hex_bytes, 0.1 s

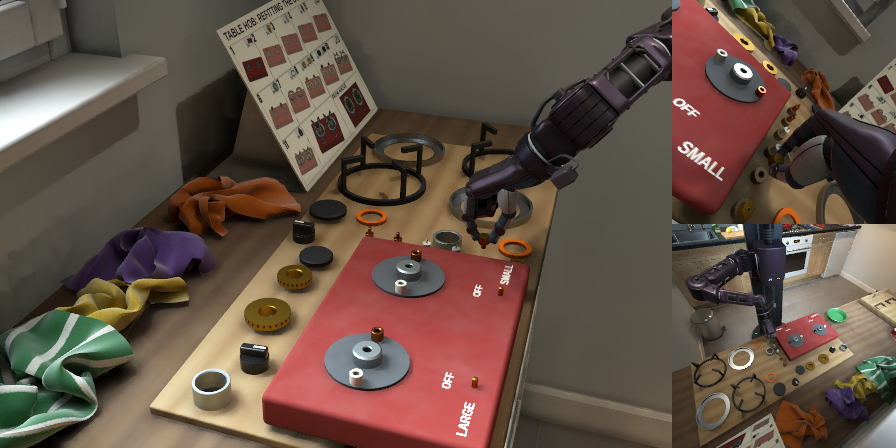R 203 512 886, 0 100 0, -94 0 33, 2, tips 12 29 104, 13 51 105, 5 37 53, -8 35 48, -18 34 43. Base. Camera 586, 0 49 87, 100 0 0

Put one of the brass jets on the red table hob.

8A586579E7FF8017D7FFF800800800800800800800800800800800800800800800800800800
